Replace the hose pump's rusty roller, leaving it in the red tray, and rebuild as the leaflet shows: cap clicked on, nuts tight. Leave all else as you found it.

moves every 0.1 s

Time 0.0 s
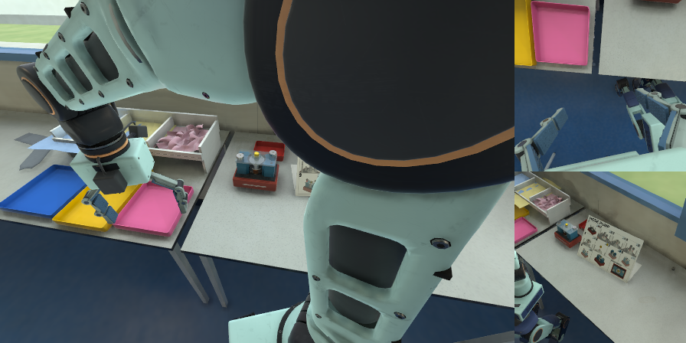C543 R438595316500600500598500519138e512503274

R500500500500500500460
R502500503500503500460
R504500508500507500460
R510500519500516500460
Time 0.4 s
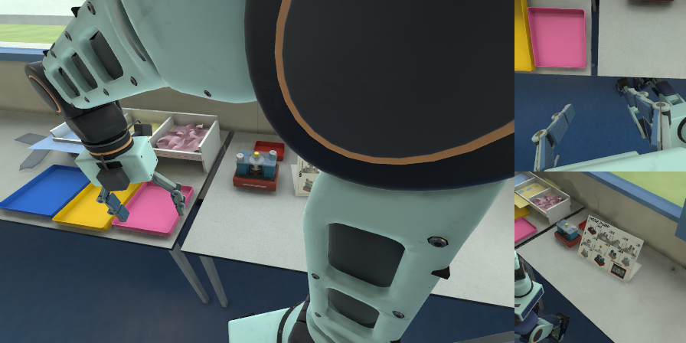C543 R439595319500600500599500511106e512503274

R516500530500526500460
R521500540500534500460
R524500545500540500460
R527500549500544500471
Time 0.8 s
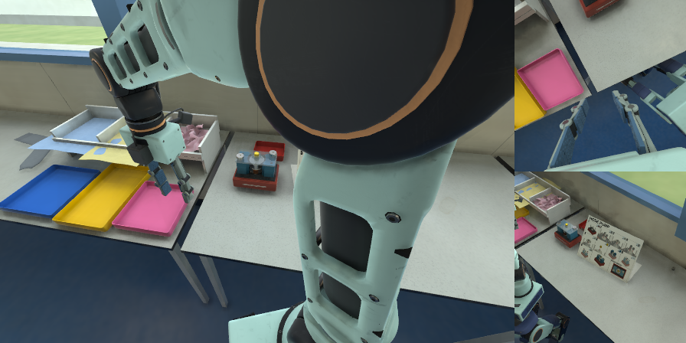C543 R448595337500600499591500458048e511504278

R527500550501544500500
R528500552501544500500
R528500551500544500500
R528500551500545500500
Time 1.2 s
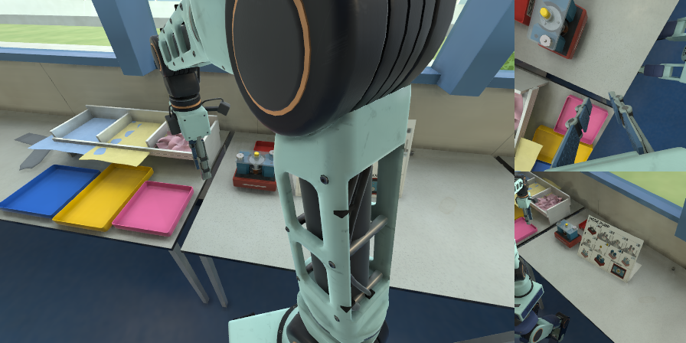C543 R460595359499600499545499411041e508506286

R526500550501544499500
R526500550501544499500
R526501550501543500500
R527503550501544500500
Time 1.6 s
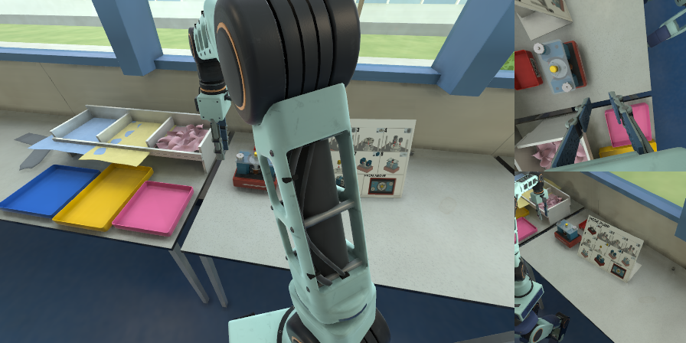C543 R472595381500600499481499402041e503511298

R527507550501544500500
R524513545501540500500
R520520538501533499500
R514521526501523499500
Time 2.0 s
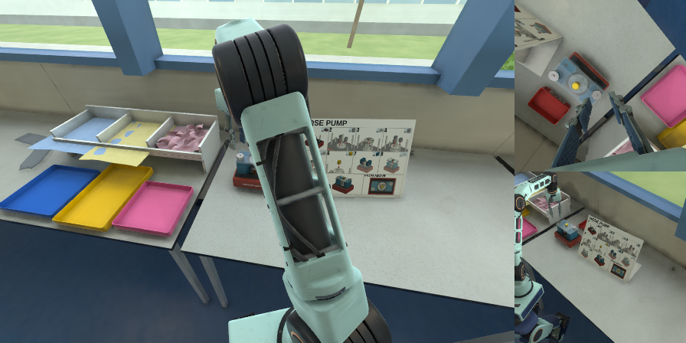C543 R482602399500600499432500427041e499520312

R506519513501511500500
R502511504501503500500
R500505501501501500500
hold
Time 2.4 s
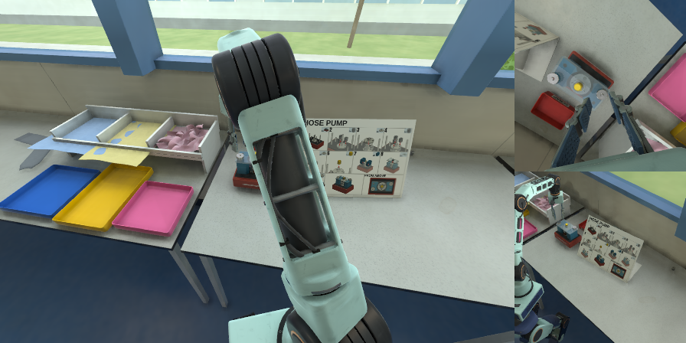C543 R483606401500600500427500432041e498523315

hold
R500501499
R498506499
R496511499
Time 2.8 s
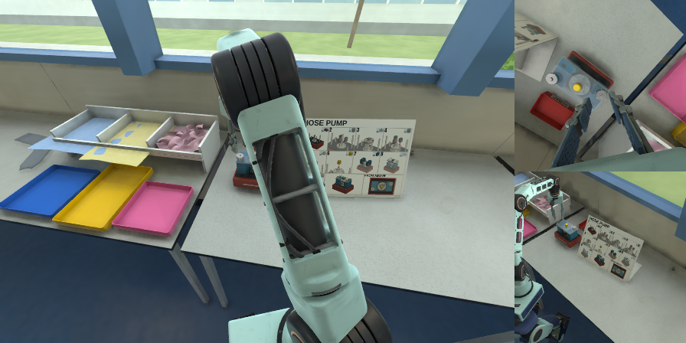C543 R482608401500600500427500431041e498523315

R496519500
R499524500
R500521500
R500513500
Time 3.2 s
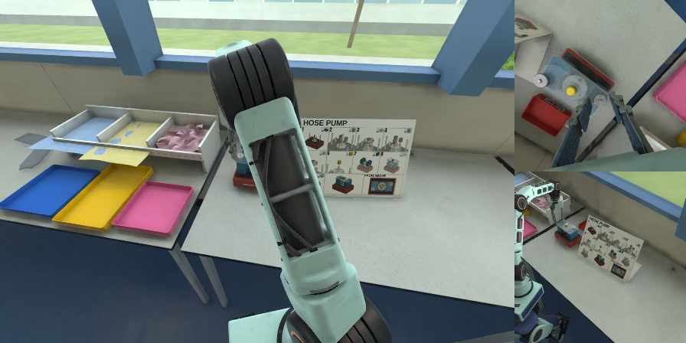C543 R482616400500600500427500431041e497524316

R500507500
R500504500500500500474
hold
hold
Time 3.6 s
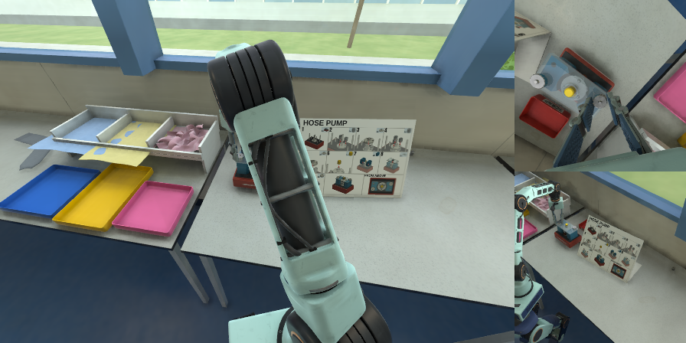C543 R482618401500600500427500431028e497525317

hold
hold
hold
R500500500500498500500
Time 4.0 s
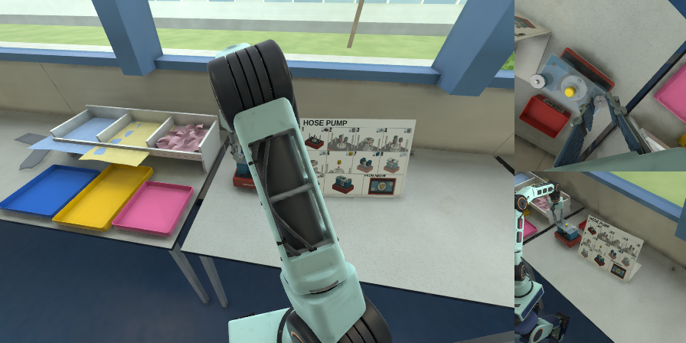C543 R482618401500600500427500431027e497525317

R500500500500490500500
R500500500500479500500
R500500500500464500500
R500500500500451500500
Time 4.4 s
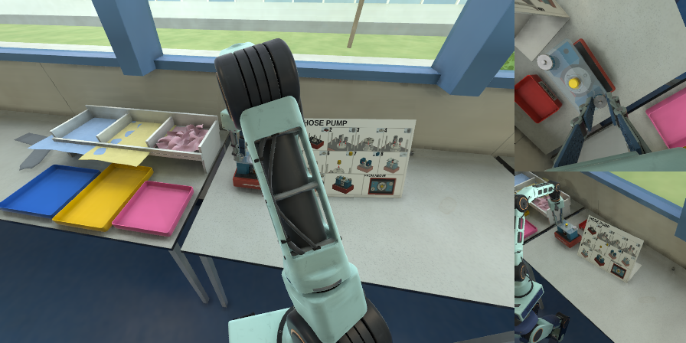C543 R481618401500600500461500408027e499524317

R500500500500445500500
R500500500500443500500
R500500500500442500500
R500500500500443500500
